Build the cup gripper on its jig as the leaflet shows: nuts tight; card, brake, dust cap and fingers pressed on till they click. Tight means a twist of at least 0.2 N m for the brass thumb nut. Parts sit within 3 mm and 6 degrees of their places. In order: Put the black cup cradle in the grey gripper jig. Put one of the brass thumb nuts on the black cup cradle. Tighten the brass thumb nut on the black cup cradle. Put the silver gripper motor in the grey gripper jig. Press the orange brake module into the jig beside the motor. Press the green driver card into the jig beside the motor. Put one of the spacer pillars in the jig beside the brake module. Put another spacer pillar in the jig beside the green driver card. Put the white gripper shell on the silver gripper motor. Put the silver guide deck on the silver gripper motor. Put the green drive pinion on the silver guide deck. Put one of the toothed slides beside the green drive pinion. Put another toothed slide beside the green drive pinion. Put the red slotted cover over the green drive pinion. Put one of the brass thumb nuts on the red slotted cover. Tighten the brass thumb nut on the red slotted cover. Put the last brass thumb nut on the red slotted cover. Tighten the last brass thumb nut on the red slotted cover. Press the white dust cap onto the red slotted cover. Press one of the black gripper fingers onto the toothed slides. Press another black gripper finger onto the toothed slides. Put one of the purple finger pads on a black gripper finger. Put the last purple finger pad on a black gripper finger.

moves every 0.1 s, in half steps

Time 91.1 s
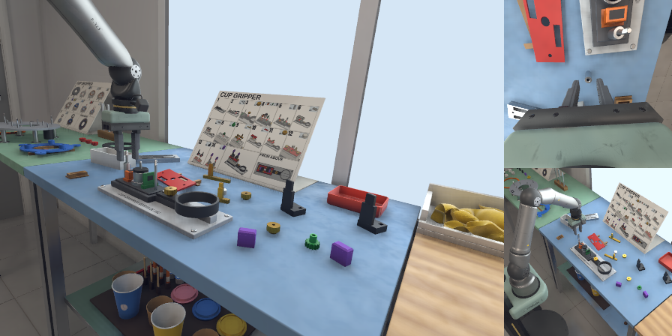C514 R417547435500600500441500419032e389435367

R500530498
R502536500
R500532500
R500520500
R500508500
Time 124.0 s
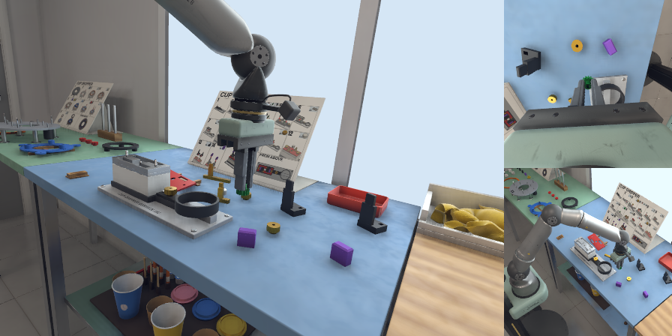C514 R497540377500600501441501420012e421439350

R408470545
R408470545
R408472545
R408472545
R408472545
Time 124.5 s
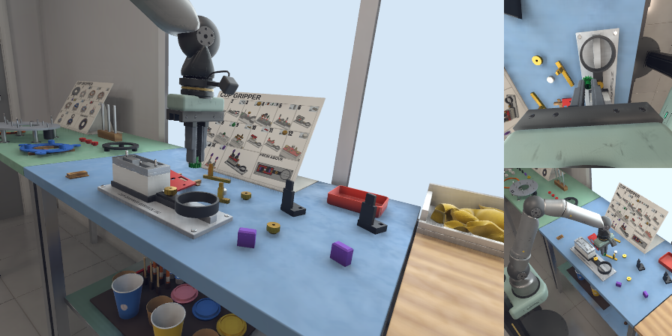C514 R473533388500600501441500419012e403430348

R408474545
R406482546
R408492545
R416508539500498500500
R431524534
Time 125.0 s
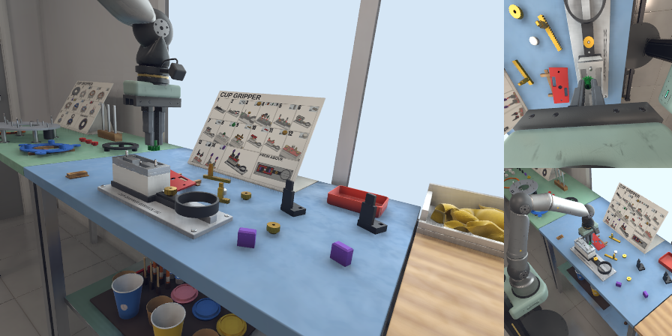C514 R445529401500600500442500419012e391426344

R454532524
R473530512
R490520505
R498510502
R500504500
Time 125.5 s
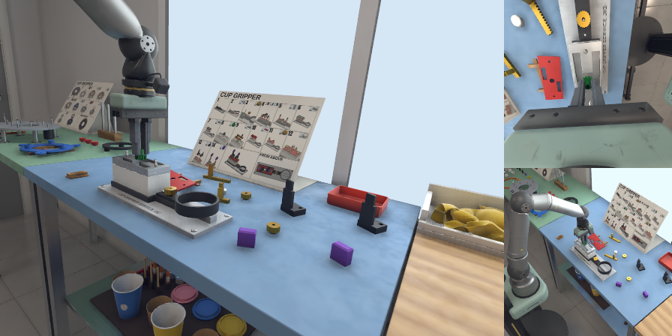C514 R438535405500600501442500419012e390426347

hold
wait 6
R500502500
R500506500
R500508500
R500508500
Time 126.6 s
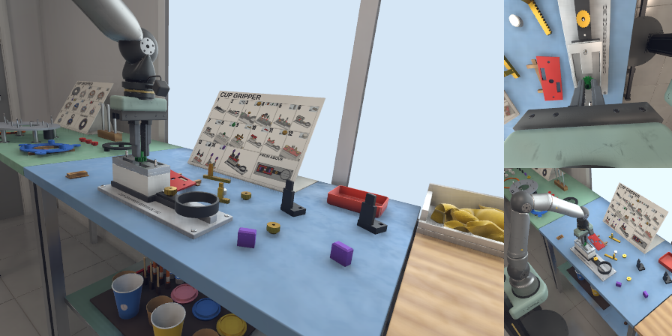C514 R438536405500600501442500419012e391427347

R500508500
R500510500
R500510500
R500508500
hold
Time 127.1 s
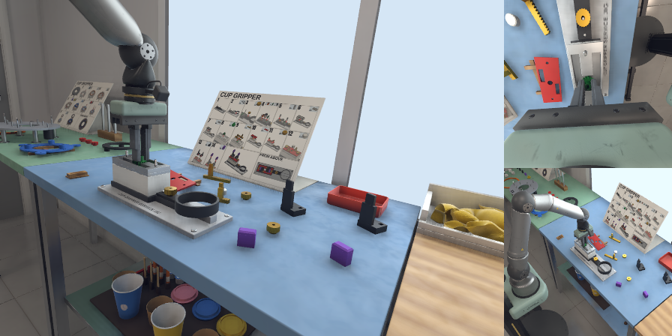C514 R438539405500600501442500419012e391427348

hold
hold
R500500500500500500510
R500500500500500500508
hold
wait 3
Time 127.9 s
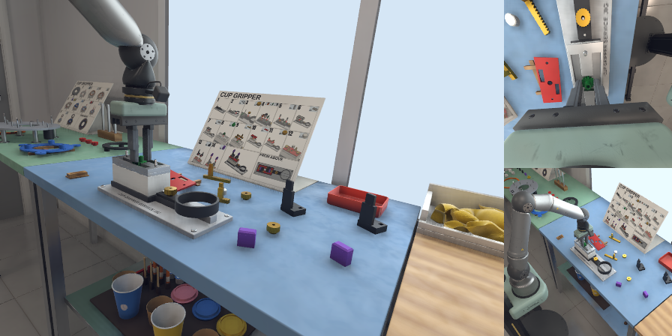C514 R438539405500600501442500419022e391427348

hold
hold
hold
hold
R502482504
R507466511500498500508
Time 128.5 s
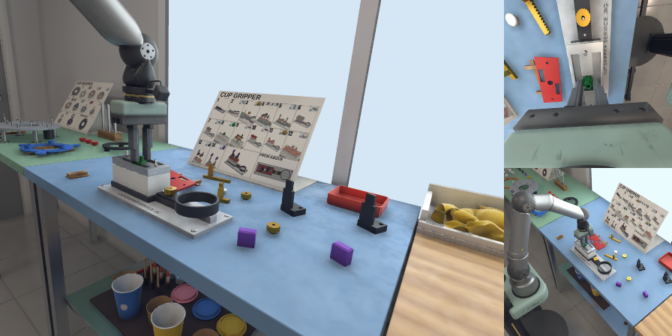C514 R438539405500600501442500419020e391427348

R525468532500496500500
R547482558498492500500
R558504571498490500500
R558518573500488500500
R558524573500488500500
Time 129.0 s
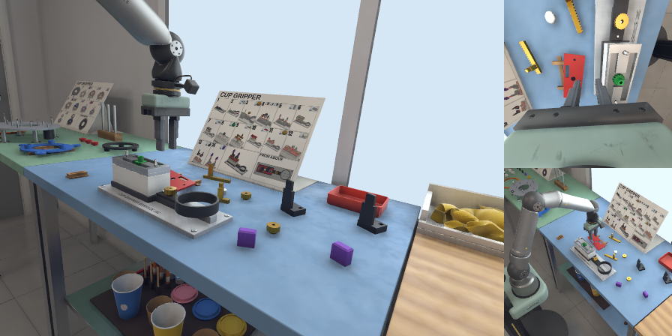C514 R451535420499600500449499414028e399434360

R558528573500490498500
R558528573502490498500
R558528571502490500500e554562551
R555526565500490500500
R549522558500490498500
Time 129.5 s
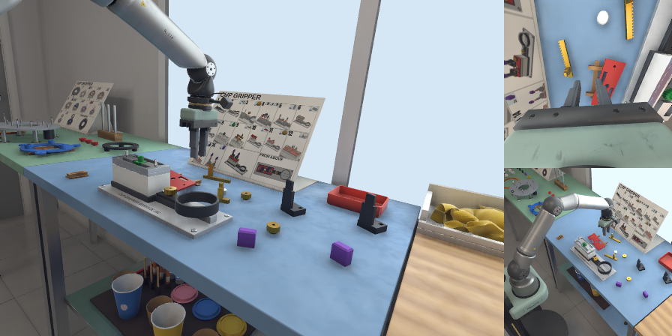C514 R467542440499600499457499409028e413450376

R536516547502494498500
R525514532502496500500
R515506517
R505502508
R502500502
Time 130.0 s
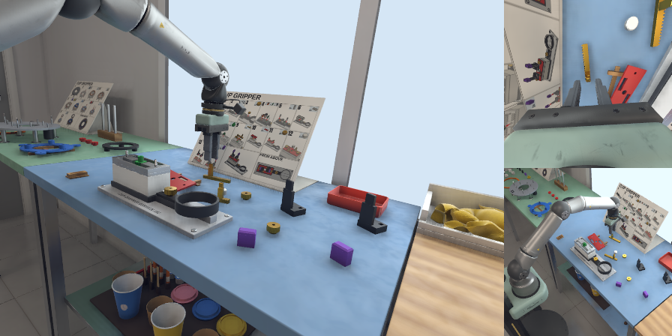C514 R473545448500600500461500408028e418459382

hold
hold
hold
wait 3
R502512500500498500500
R502526500
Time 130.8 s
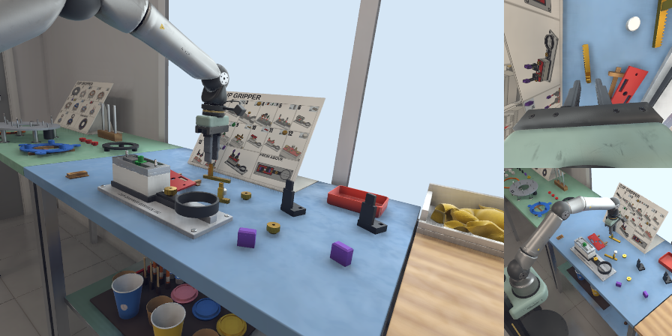C514 R473547448500600500462500408028e418459382

R502536498
R500538500
R500534500
R500528500
R500516500
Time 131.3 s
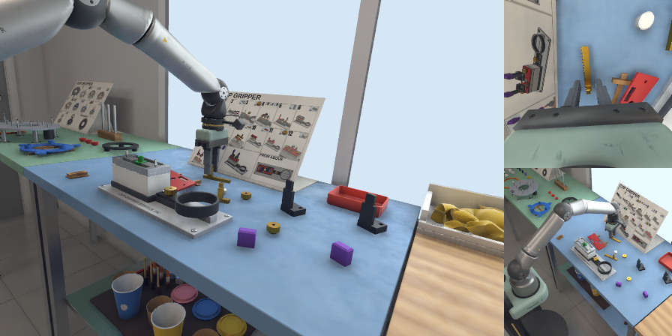C514 R473556448500600500462500408028e420463384

R500508500
hold
hold
R500498500500500500472
hold
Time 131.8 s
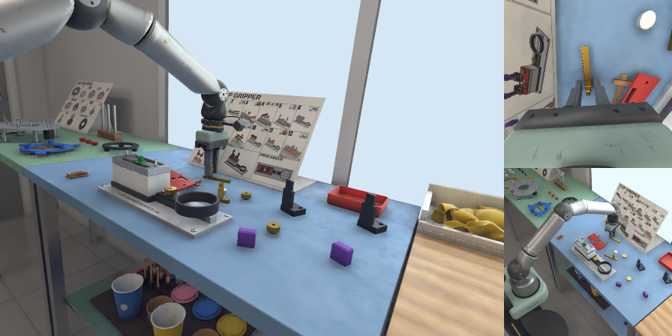C514 R473556448500600500462500408010e420463384

R500500500
hold
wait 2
R497482494500490500500
R493464487500476500500
R486460477500456500500
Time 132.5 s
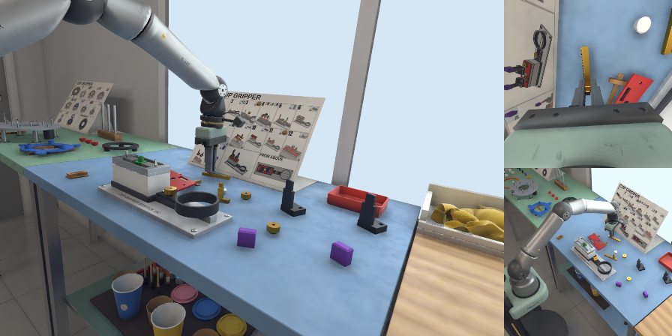C514 R473554447500600500467500406009e419460382

R479468468500436500500
R475472466500430500500
R477474464500430500500
R477476466500428500500
R477476464500428500500
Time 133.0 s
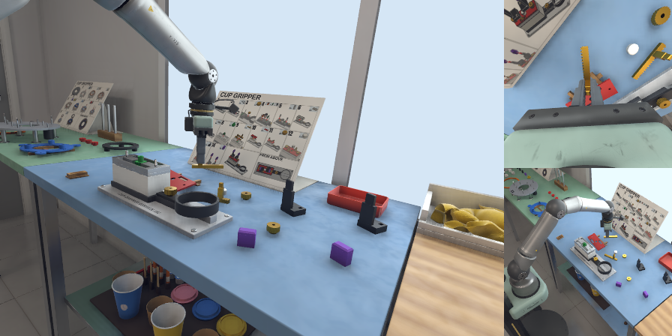C514 R467546438500600501528500404009e417449371

R475476464498430500500
R475476464498430500500
R477476466500430502500
R479476464500430502500
R477476464500428500500
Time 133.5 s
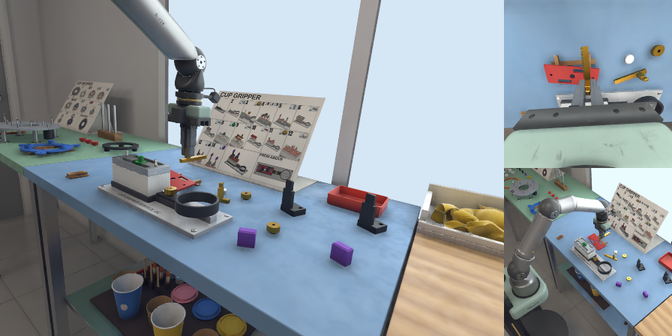C514 R460538427500600500586500450009e415440359

R475476464500428500500
R477476464500430500500
R477478464500430500500
R475478464498428500500
R477478466498428500500
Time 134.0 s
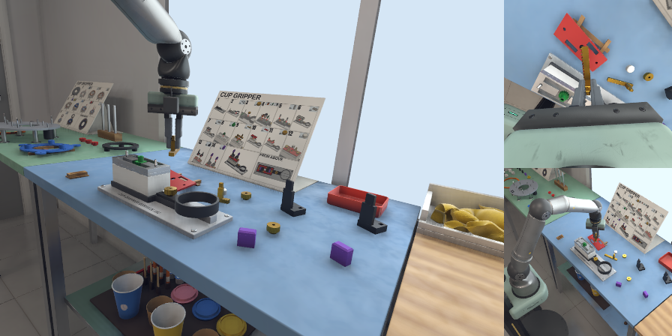C514 R453533418500600500600500510009e410433348

R477480466500430500500e487482461
R477484464500430502500
R477492464500430502500
R477502468500436500500
R484516479500456500500
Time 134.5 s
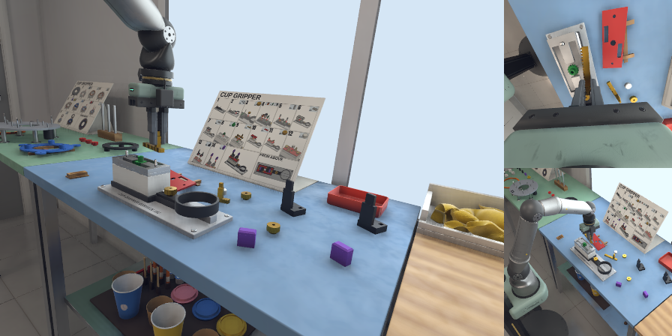C514 R446529407500600500567500574009e405429339

R493528489500476500500
R498524496500490500500
R500510498
hold
hold
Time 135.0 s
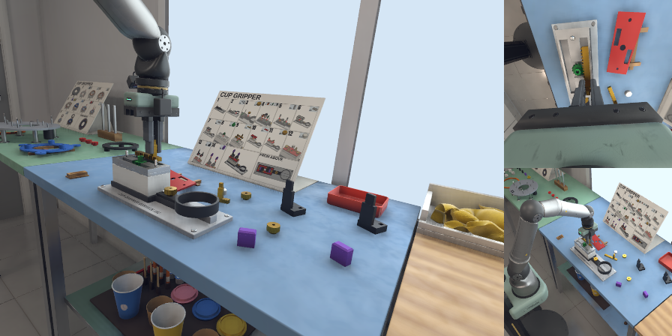C514 R445534405500600500558500581009e406429338

hold
hold
R500500502
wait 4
R498502500
R498504500
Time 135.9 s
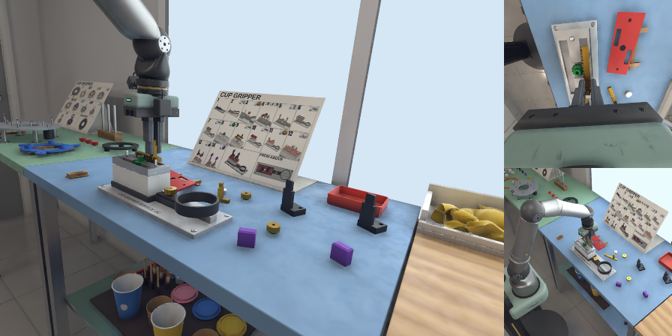C514 R445534406500600500558500581009e406429339

R498508500
R500510500
R500510500
R500508500
R500508500
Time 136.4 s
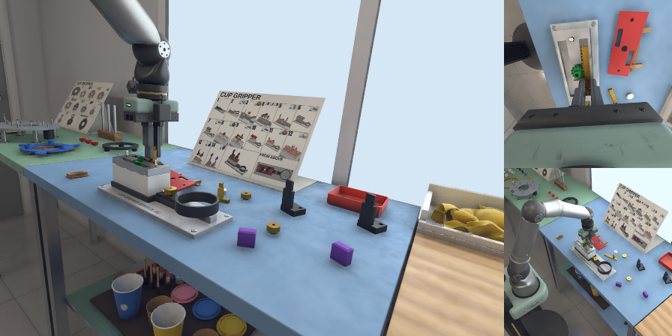C514 R445537406500600500558500581009e407430339

R500508500
hold
hold
hold
R500500500500500500510
R500500500500500500509
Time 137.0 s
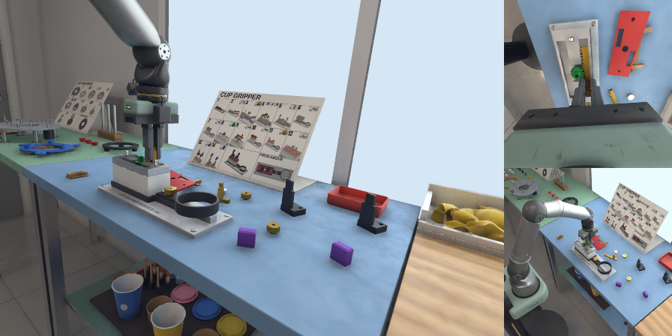C514 R445538406500600500558500581009e408430340

hold
hold
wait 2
R500478500
R504456500500498500510
R524448498500494500500
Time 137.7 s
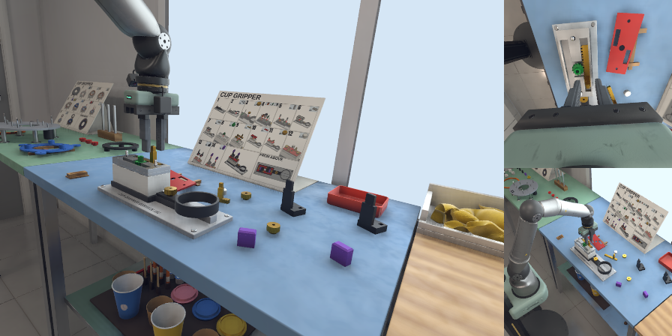C514 R445533406500600500558500582027e406429338

R548456498500488502500
R573490496500482502500
R589526495500478500500
R595548498500478500500
R591552497500478498500
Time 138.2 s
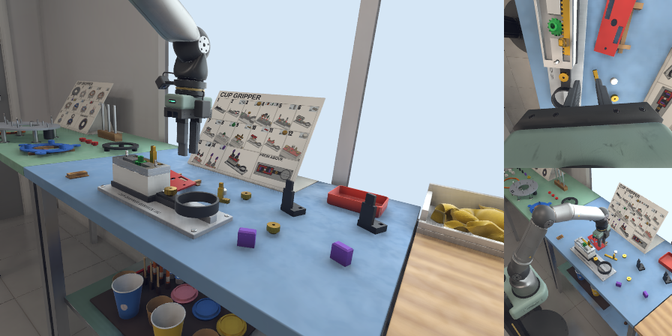C514 R468535405499600500541501591028e418435339

R585550497500478498500
R579546496500482500500
R562538497500486500500
R542526499502488498500
R522514500
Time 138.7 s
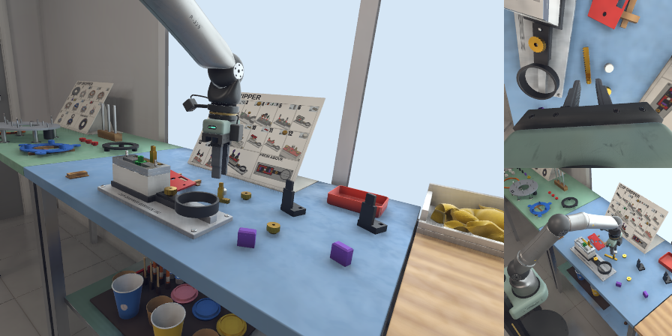C514 R485545404500600500527500596028e433445342

R510506499500498498500
hold
hold
hold
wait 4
R500512500
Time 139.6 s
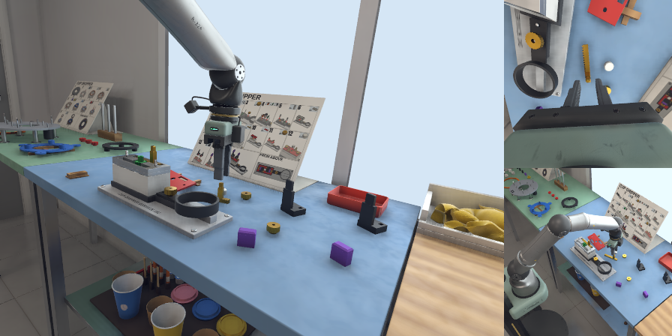C514 R486545404500600500527500596028e434446342

R500526500
R500536498
R500536498
R500534500
R500528500
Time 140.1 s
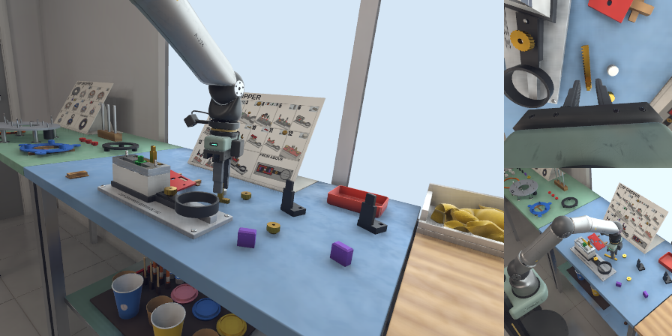C514 R486554404500600500527500596028e437449343

R500516500
R500508500
hold
R500500500
R500498500500500500472
